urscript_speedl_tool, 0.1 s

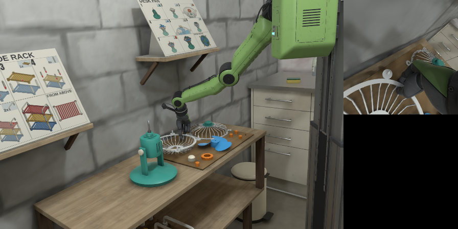R 9 577 1568, -11 95 -29, 33 31 89, 0, tips 15 40 124, 24 51 126, 6 51 125, -10 40 66. Base. Camera 613, -2 27 96, 100 7 0

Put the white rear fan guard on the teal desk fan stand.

speedl(in_tool([0.000, -0.012, -0.035, -0.02, -0.02, 0.00]), a=5)
rq_move(254)
set_thumb([0.005, 0.036, -0.022])
set_index([-0.009, -0.031, -0.014])
set_middle([-0.005, -0.027, -0.014])
set_ring([0.000, 0.000, -0.022])
set_base([0.000, 0.000, 0.00])
